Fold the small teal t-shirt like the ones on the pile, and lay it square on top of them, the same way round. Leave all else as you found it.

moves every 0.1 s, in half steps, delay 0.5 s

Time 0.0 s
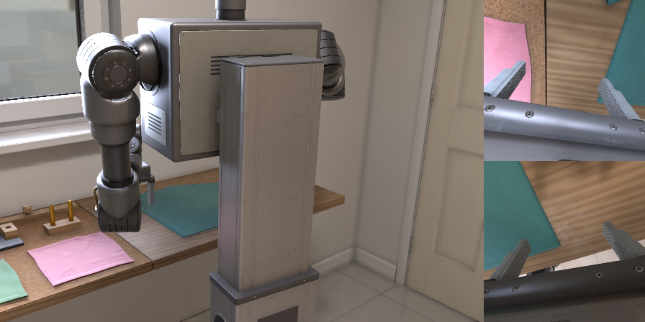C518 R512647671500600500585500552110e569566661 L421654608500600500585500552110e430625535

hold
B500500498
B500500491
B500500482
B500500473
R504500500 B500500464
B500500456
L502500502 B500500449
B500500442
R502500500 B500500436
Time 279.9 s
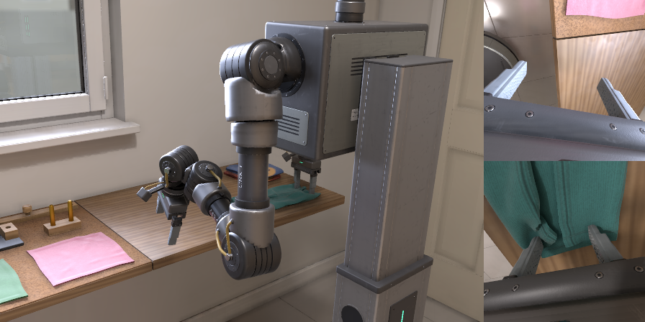C518 R561673702500600500440500580069e600558685 L452649566479593531462463585107e507628494

hold
R498502502500500500505
hold
hold
hold
R500504500500500500505
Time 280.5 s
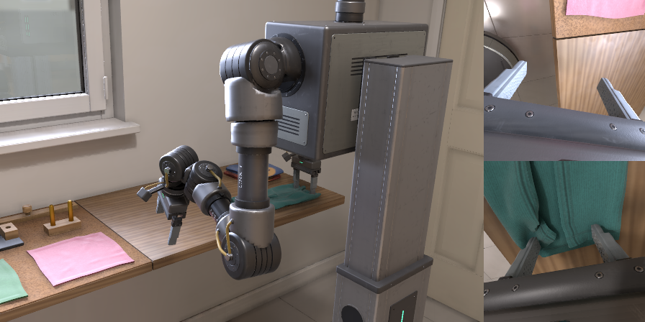C518 R561673702500600500440500580078e600558685 L452649566479593531462463585107e507628494

hold
R500502500
hold
R500502502500500500505
hold
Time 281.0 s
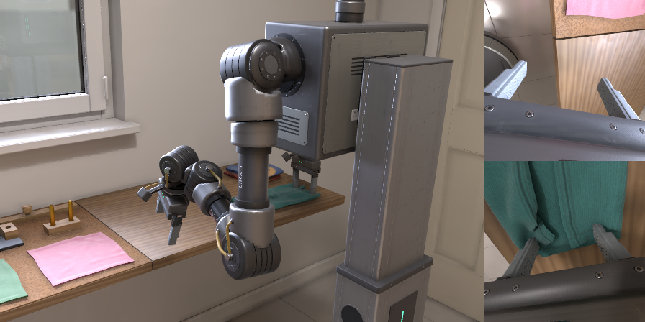C518 R561673702500600500440500580087e600558685 L452649566479593531462463585107e507628494

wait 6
R500494500
R500488500
R498484500
R498482500
R498480500
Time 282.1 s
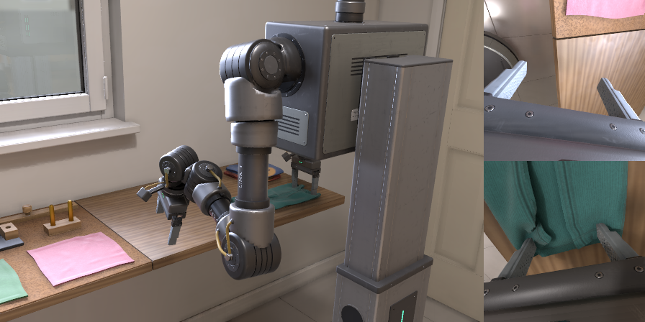C518 R561673702500600500440499580092e600558685 L452649566479593531462463585107e507628494

R500480500500502500497
R502486500500508500500
R502490500498516500495
R500492498498522500500
R500492498498524502497
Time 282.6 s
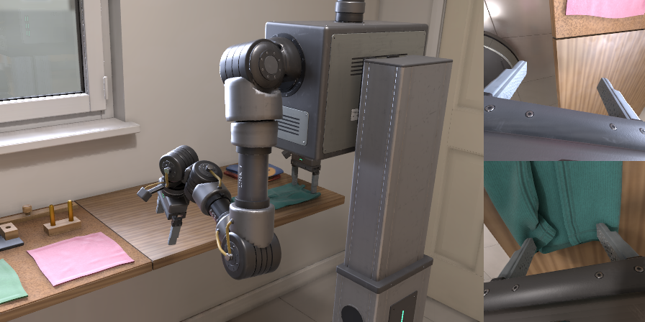C518 R560670702500600500440500580092e601556686 L452649566479593531462463585107e507628494

R500492498498526502500
R504494498498528502496
R502492498498530502500
R504492498498532502496
R502490498496534502500
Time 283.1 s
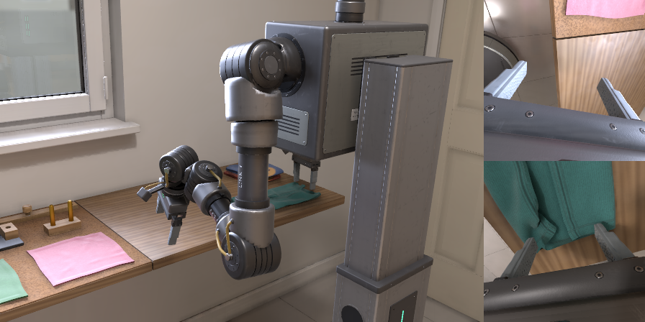C518 R560667702499600500450500586084e603554686 L452649566479593531462463585107e507628494

R504492496496536502496
R504492496496536502500
R506492495498536502495e518496500
R508490495498538502500e520494500
R508490495498538502496
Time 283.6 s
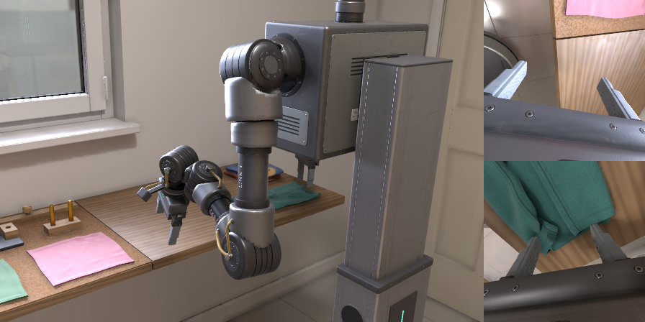C518 R561665701497600499473501596076e606555686 L452649566479593531462463585107e507628494

R507492493496538504500
R510494495496538504496
R510494495496538502500
R510494495498536502496
R511496493498536502500
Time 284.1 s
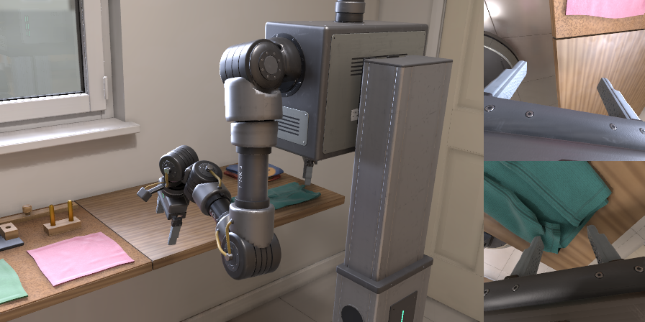C518 R562662700494600498505503600062e611555686 L452649566479593531462463585107e507628494

R511496491498536502496
R513496493496534502500
R511496493496532502497
R512500495498532502500
R512500495498530502497e522498496
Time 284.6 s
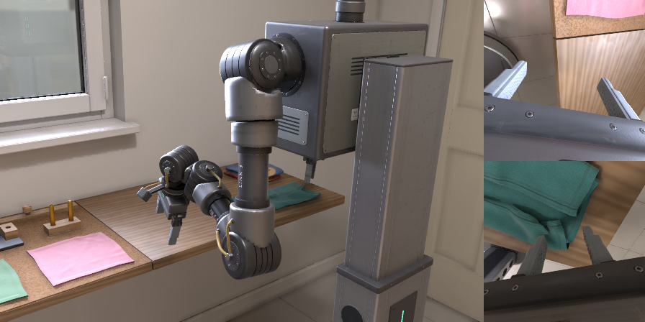C518 R565661699491600498537505593055e617555685 L452649566479593531462463585107e507628494

R509498493498528502500e516494498
R509496493498526502500
R507498493498524502500
R507500493498520502500
hold
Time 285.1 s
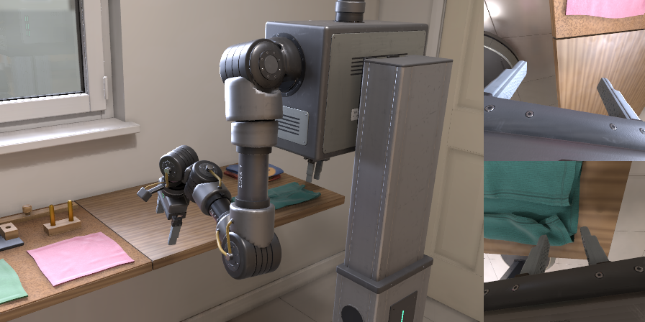C518 R567660697489599499562508578045e623556684 L452649566479593531462463585107e507628494

R502500498500504500503
hold
hold
R500500500500500500494
hold
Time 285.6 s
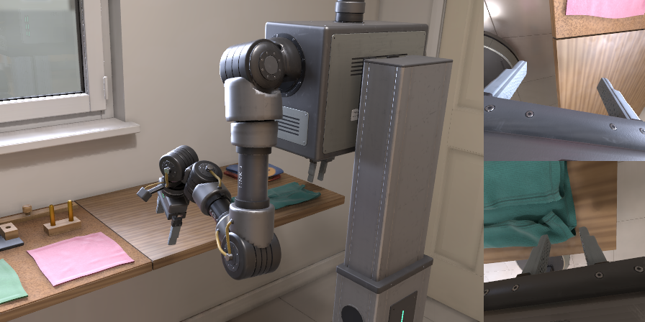C518 R569660696487599500576510564045e627556683 L452649566479593531462463585107e507628494

hold
L500500502
L497496510500504504500
L493488525501512508500
L489480543503520514500
L487470564504526520500
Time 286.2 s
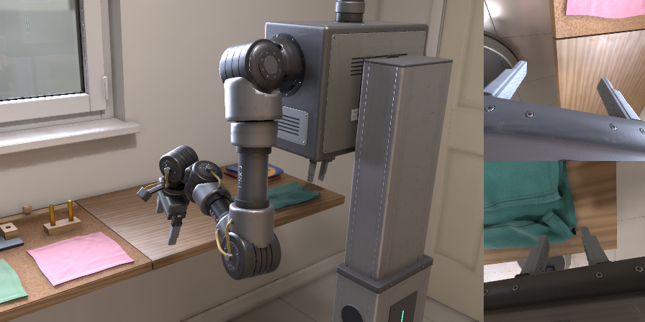C518 R570660696487599500577510564042e628556683 L452649566479593531462463585107e507628494

L487460584507534527500
L487448600508542535500
L493436617510550541500
L502424629511558547500
L515414637512564553500
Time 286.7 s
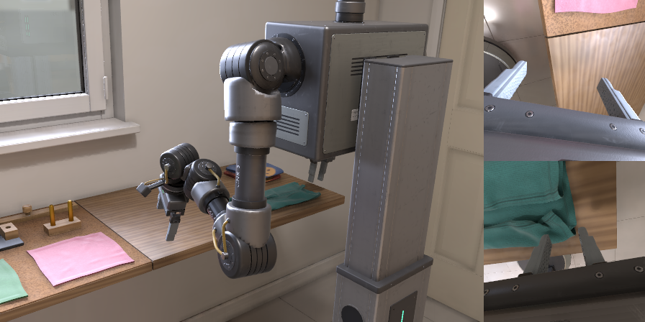C518 R570660696487599500577510564042e628556683 L451647571476591534470460587107e504628496

L530406644510570559500
L548404644511574565500
L569406637511580569500
L586416626508584574500e416460563
L604432609506588576500e418452565
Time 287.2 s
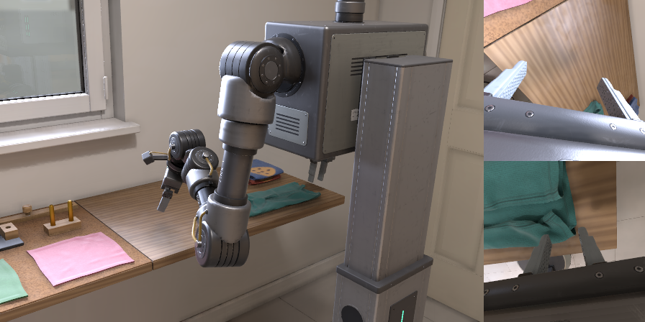C518 R570660696487599500577510564042e628556683 L448634596466579550516452586107e490628505

L610456587500588578500e404438559
L611484560496590579500e405430554
L598512536490590579500e403418551
L586540513486588574500e407408548
L578560498481584562500e415400551
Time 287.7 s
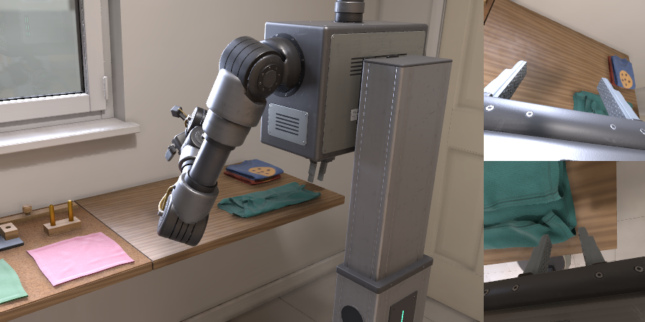C518 R569660696487599500577510564042e628556683 L461611630469555578584477549107e467621521

L579570487479578545500e432400560
L580574479475570529500e447400570
L571578468472562517500e462402573
L548578459467554514500e469398570
L517580448463546514500e477400563
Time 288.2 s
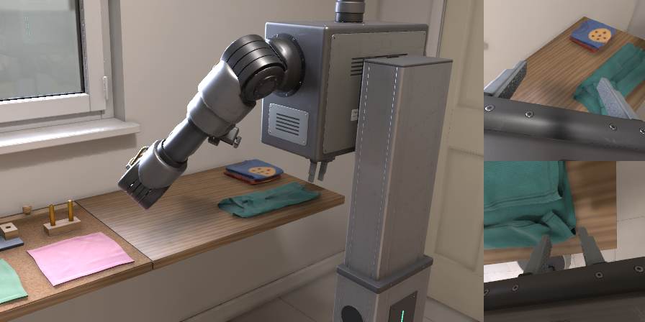C518 R570660696487599500577510564042e628556683 L485609644500548588589541478107e444603535

L483576439460538516500e482400556
L455570434458530519500e485402548
L433558435460522518500e490404541
L419546436460516520500e494406537
L409532439462510520500e497414530
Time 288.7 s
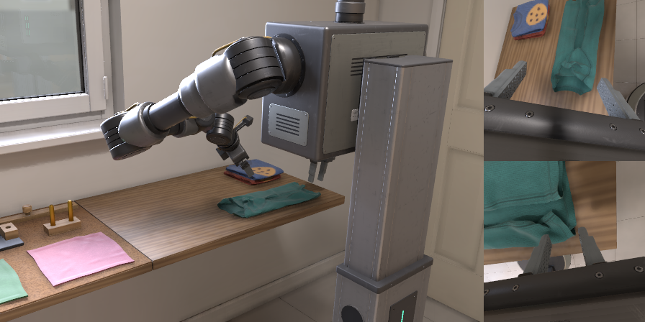C518 R570660696487599500577510564042e628556683 L503627639531568567548549428107e432579551

L406520446466506520500e498424522
L406510450470502517500e500428518
L413504457473500515500e504438518
L424498464477498513500e503450512
L436494471483496512500e503462510
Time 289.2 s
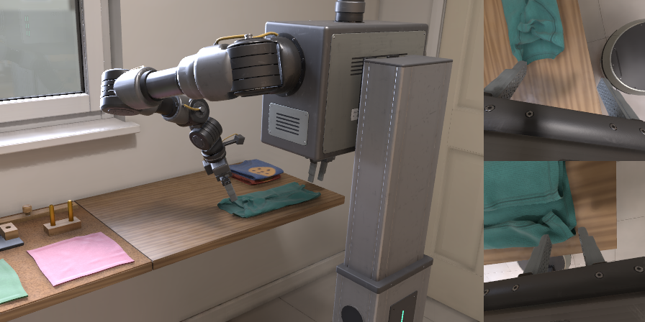C518 R570660696487599500577510564042e628556683 L491643623531589533523526406107e428556561

L453492477487496509500e503470506
L470494485493498507500e503478506
L485496494
L496500496498500500500
hold
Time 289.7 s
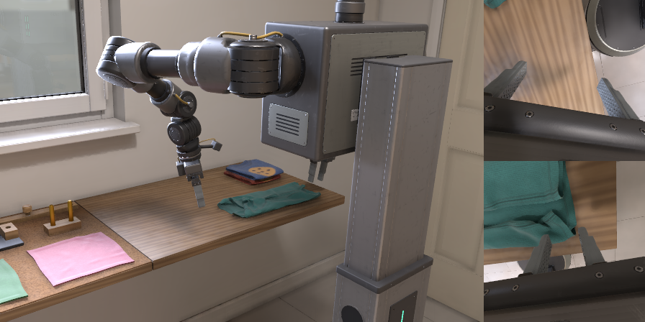C518 R570660696487599500577510564042e628556683 L469646612518598509519505402107e428540565

L500500500
hold
hold
R502500498
R504500498 B501500500
